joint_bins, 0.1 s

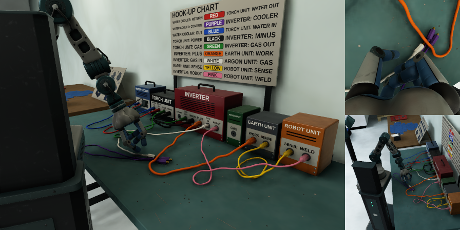R joints -28 116 27 134 14 -4 132, 142 -302 36, -22 -39 -89, -76 64 -9, 26, tips 0 -22 157, -12 0 129, 0 22 157, 23 0 97. Torso joints 597. Base. Camera -663 -192 391, 92 -28 -28, -30 -95 -2

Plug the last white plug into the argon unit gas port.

129 129 130 127 126 128 125 41 128 128 128 128 128 128 128 128 128 128 128 128 128 128 128 128
